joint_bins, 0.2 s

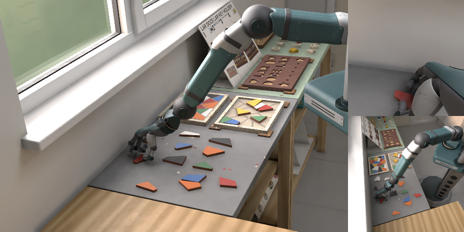R joints -61 72 73 -12 45, 386 652 11, -23 46 -86, 89 45 0, 20, tips 17 23 107, 17 71 108, 6 44 74. Torso joints 661. Base. Camera -1030 974 866, 85 -28 -44, -34 -94 -8

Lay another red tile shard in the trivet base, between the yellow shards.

128 128 128 128 129 52 128 128 128 128 128 128 128 128 128 128 128 128 128
